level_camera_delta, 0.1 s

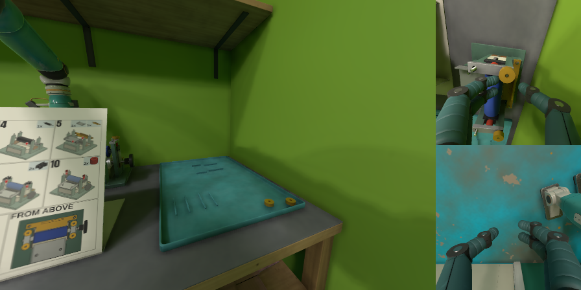R 97 699 -467, 0 100 0, -41 0 91, 33, tips 0 -26 146, 12 24 147, -12 24 147. L -541 74 531, 5 100 2, -47 0 88, 33, tips 0 26 145, 12 -23 146, -12 -25 147. Base. Head 46 11. Camera 1045, 0 19 98, 100 0 0

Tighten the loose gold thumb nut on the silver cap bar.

R499500499500500500501t500500500i500500500m500500500 L483499491498502505505t500502500i500492502m500498500 B500500500 E500500
